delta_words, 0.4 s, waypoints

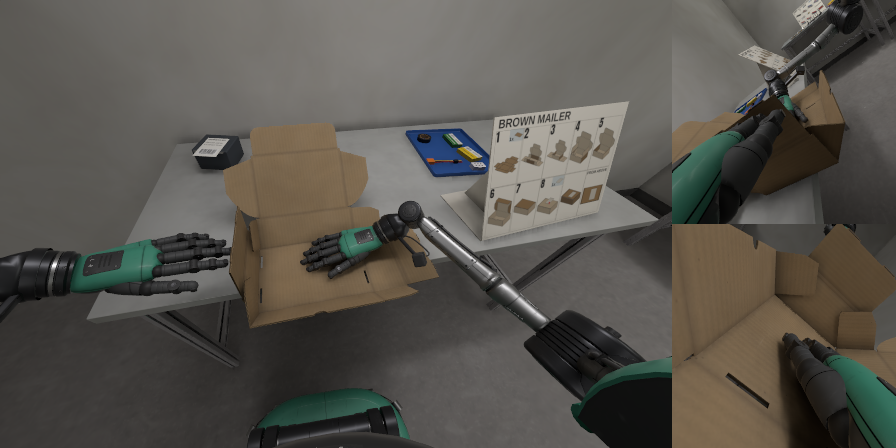R 26 516 302, -31 95 -5, -92 -31 -23, 30, tips 56 104 74, 27 144 97, 4 154 101, -18 145 98, -40 123 85. L -261 380 176, 32 94 14, -86 34 -38, 30, tips 55 -104 74, 27 -144 97, 5 -154 102, -17 -145 98, -40 -122 85. Base. Head -8 40. Camera 1273, 1 75 66, 100 -2 0

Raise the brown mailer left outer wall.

R right 4 down 18 near 1 tipright 5 close 15t500500500i499493508m497471522r500498502l500499500 L left 23 up 49 away 5 tipnear 5 cw 2 tipleft 12 close 1t500500500i500501500m500501500r500500500l500500500 B500500500
